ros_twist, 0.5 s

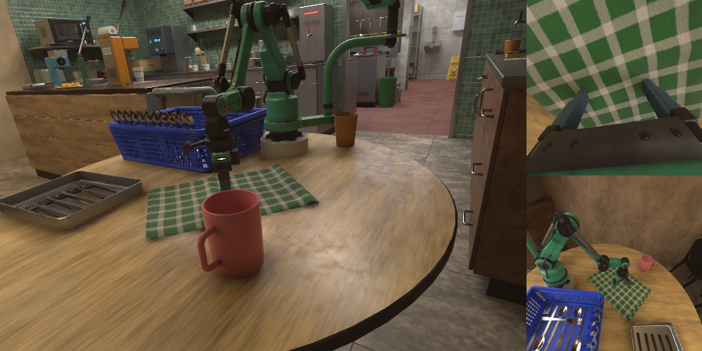R 264 -207 16, 0 0 -100, -100 9 0, 75. Camera 868 -243 278, -91 18 -36, 22 97 -8

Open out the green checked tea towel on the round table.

twist: {linear: {x: 0.038, y: -0.052, z: 0.064}, angular: {x: 0.03, y: -0.03, z: -0.20}}
gripper: {position: 0.036}
